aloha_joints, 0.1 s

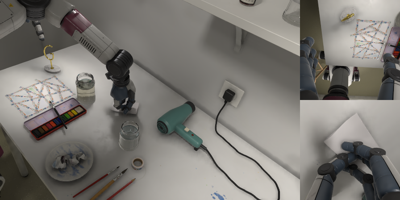R joints 137 -11 -52 89 -104 56 109, 672 -439 759, 15 0 -99, 99 1 15, 0, tips 0 5 141, 23 -5 139, 0 14 148, -23 -15 138. L joints 148 7 84 94 120 86 -6, 525 -56 974, 0 0 -100, 0 -100 0, 126, tips 0 76 145, 23 -74 147, 0 -74 147, -23 -74 147. Torso joints 67. Camera 174 -947 1481, 58 45 -68, 69 -71 13
[2.575, 0.130, 1.463, 1.639, 2.088, 1.506, -0.107, 1.00, 0.000, 0.076, 0.145, 0.023, -0.074, 0.147, 0.000, -0.074, 0.147, -0.023, -0.074, 0.147, 2.398, -0.185, -0.915, 1.551, -1.815, 0.974, 1.901, 0.00, 0.000, 0.005, 0.141, 0.023, -0.005, 0.139, 0.000, 0.014, 0.148, -0.023, -0.015, 0.138, 0.067]

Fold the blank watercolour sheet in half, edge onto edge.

[2.582, 0.131, 1.466, 1.642, 2.090, 1.509, -0.104, 1.00, 0.000, 0.076, 0.145, 0.023, -0.074, 0.147, 0.000, -0.074, 0.147, -0.023, -0.074, 0.147, 2.414, -0.191, -0.926, 1.556, -1.833, 0.998, 1.911, 0.00, 0.000, 0.013, 0.135, 0.023, 0.005, 0.143, 0.000, 0.000, 0.143, -0.023, -0.002, 0.143, 0.066]
